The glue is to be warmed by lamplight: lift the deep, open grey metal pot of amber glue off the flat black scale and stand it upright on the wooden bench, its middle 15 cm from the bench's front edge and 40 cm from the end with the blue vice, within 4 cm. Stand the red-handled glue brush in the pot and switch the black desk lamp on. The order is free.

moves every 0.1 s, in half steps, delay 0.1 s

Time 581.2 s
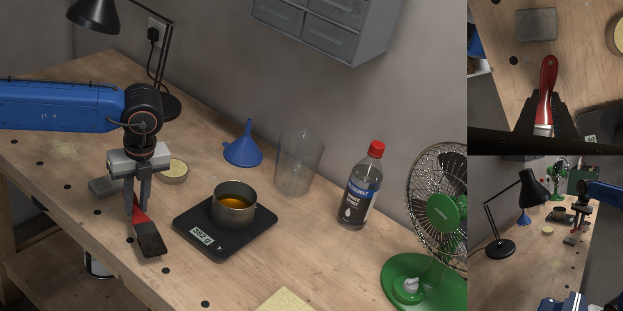C536 R475720493498600505591499542024

R571416545528526505500
R575422547530528504500
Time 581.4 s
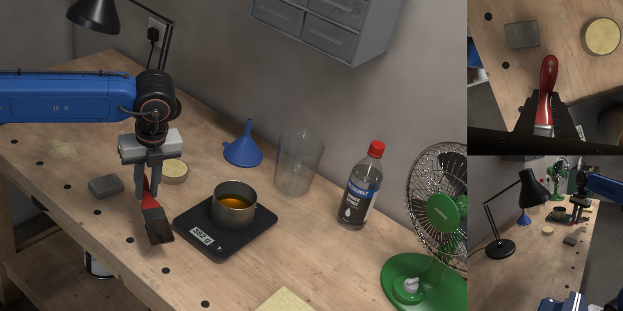C536 R481711497497599513594498535024

R576424545531528505500
R578424541532528504500
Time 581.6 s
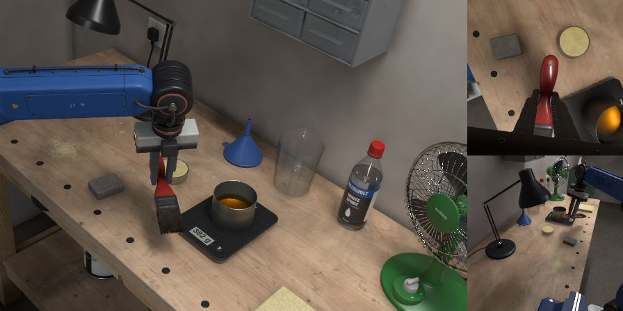C536 R488703502497597523597497526024

R578426538532528504500
R580428537531530502500
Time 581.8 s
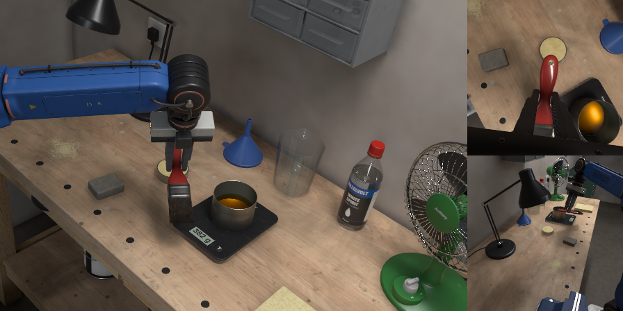C536 R494698505497595530598497518024

R584436539531530502500
R589444540532528500500
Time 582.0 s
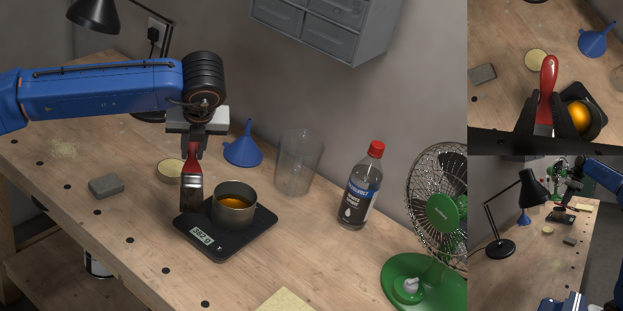C536 R505689510500590543600498506023

R594458544532528497500
R597466547531530495500
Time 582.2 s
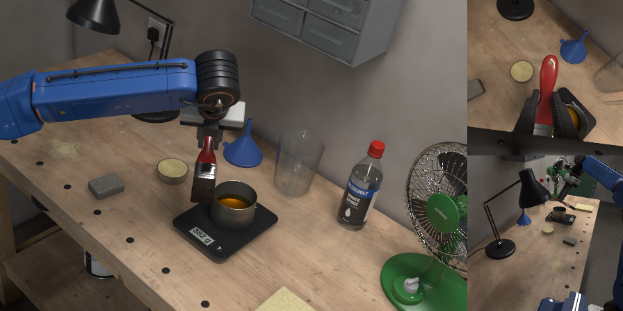C536 R514683514504586552600499495023

R594476546531528495500
R586482542528526495500
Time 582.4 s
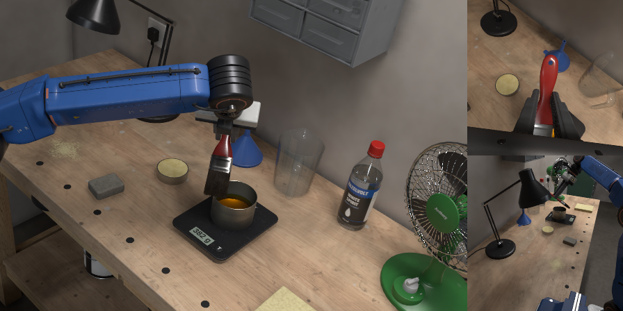C536 R524680519510580559599499485023

R564490531521520495500
R541492520512514496500
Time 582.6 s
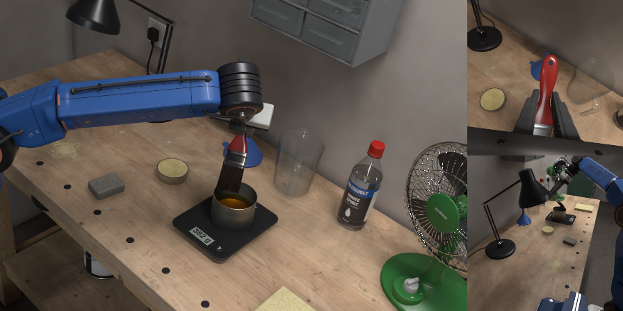C536 R533679524516574566597500477023

R519492509
hold
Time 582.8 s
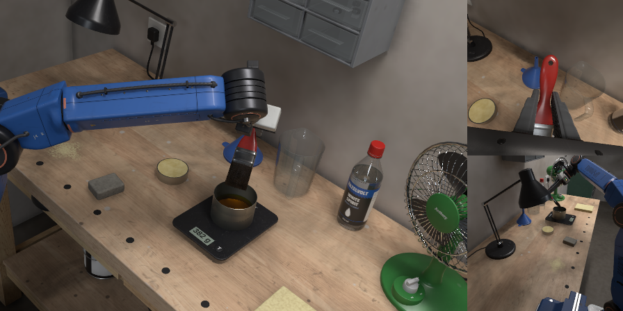C536 R537679526519571568596500473023

hold
R497496500502500499500
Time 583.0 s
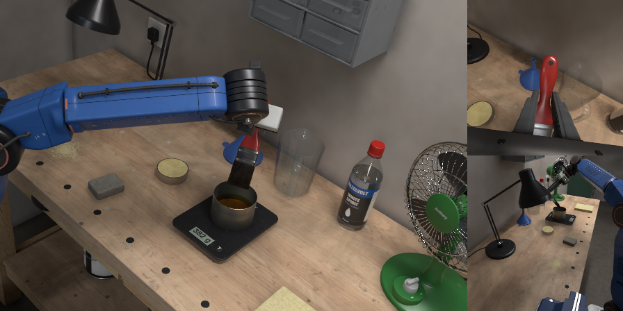C536 R539678526521570569596500471023

hold
hold
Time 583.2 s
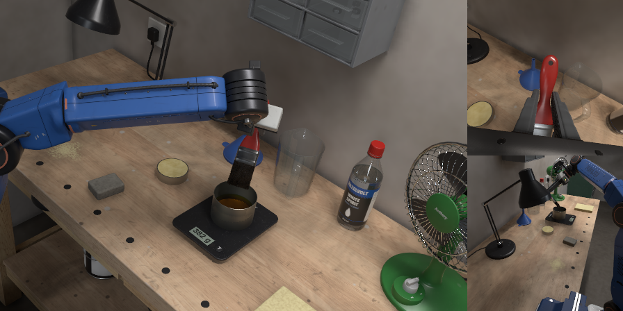C536 R539678526521569569596500471023

R495506496
R493520490
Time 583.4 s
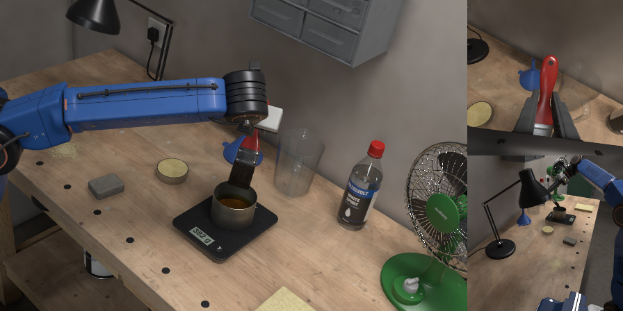C536 R539678526521569569596500471023

R490536485
R489548481
